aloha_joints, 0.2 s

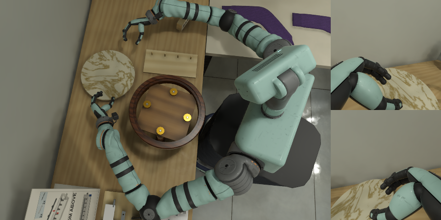R joints 65 44 -26 75 109 -54 48, 693 -110 903, -8 89 -45, 100 9 0, 39, tips 12 13 104, 20 65 106, 5 66 106. L joints 59 62 -35 93 97 -37 66, 663 162 904, 8 -88 -48, -100 -9 0, 40, tips 13 -13 104, 20 -65 106, 5 -65 105. Torso joints 131. Base. Camera 331 331 1841, 10 -23 -97, -90 -44 2
[1.035, 1.078, -0.605, 1.626, 1.685, -0.645, 1.148, 0.49, 0.013, -0.013, 0.104, 0.020, -0.065, 0.106, 0.005, -0.065, 0.105, 1.131, 0.774, -0.457, 1.316, 1.899, -0.942, 0.836, 0.49, 0.012, 0.013, 0.104, 0.020, 0.065, 0.106, 0.005, 0.066, 0.106, 0.131, 0.000, 0.000, 0.000]

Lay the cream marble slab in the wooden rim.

[1.036, 1.066, -0.606, 1.607, 1.695, -0.646, 1.126, 0.50, 0.013, -0.013, 0.104, 0.020, -0.065, 0.106, 0.006, -0.065, 0.105, 1.134, 0.763, -0.457, 1.297, 1.900, -0.942, 0.823, 0.49, 0.012, 0.013, 0.104, 0.020, 0.065, 0.106, 0.005, 0.065, 0.106, 0.131, 0.000, 0.000, 0.000]
